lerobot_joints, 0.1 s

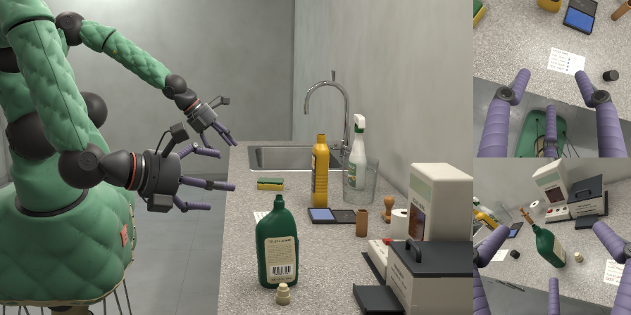R joints 55 -7 31 117 89 63 17, 439 -372 269, 89 40 -24, 43 -90 10, 102. L joints 8 -61 84 101 137 -15 71, 437 247 210, 65 2 -76, 57 -67 47, 62. Torso joints 331. Camera 472 -1223 507, 0 98 -22, 100 0 -1
{"right_j1.pos": 54.7, "right_j2.pos": -7.2, "right_j3.pos": 31.4, "right_j4.pos": 117.2, "right_j5.pos": 89.2, "right_j6.pos": 63.3, "right_j7.pos": 16.5, "right_grip.pos": 100, "left_j1.pos": 8.3, "left_j2.pos": -60.9, "left_j3.pos": 84.2, "left_j4.pos": 101.5, "left_j5.pos": 136.7, "left_j6.pos": -15.3, "left_j7.pos": 70.6, "left_grip.pos": 61, "t1.pos": 331.0}

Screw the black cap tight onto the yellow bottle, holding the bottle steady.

{"right_j1.pos": 54.6, "right_j2.pos": -7.3, "right_j3.pos": 31.3, "right_j4.pos": 117.2, "right_j5.pos": 89.1, "right_j6.pos": 63.3, "right_j7.pos": 16.6, "right_grip.pos": 100, "left_j1.pos": 0.2, "left_j2.pos": -47.7, "left_j3.pos": 87.8, "left_j4.pos": 88.9, "left_j5.pos": 137.1, "left_j6.pos": -22.1, "left_j7.pos": 86.9, "left_grip.pos": 61, "t1.pos": 330.5}
